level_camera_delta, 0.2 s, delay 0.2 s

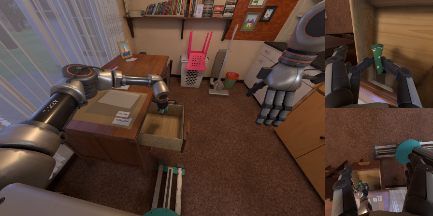R 336 256 288, 0 100 0, -19 0 -98, 126, tips 0 -75 145, 23 74 146, 0 74 147, -23 74 147. L 7 537 565, 6 92 39, -16 39 -91, 1, tips 0 10 144, 23 -78 145, 0 -9 146, -23 -78 145. Base. Camera 712, 0 68 73, 100 0 0

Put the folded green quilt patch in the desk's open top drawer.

R500500500t500499501i500500500m500499500r500500500 L499572499508501498499t500491496i500499500m500515493r500500500 B500500500
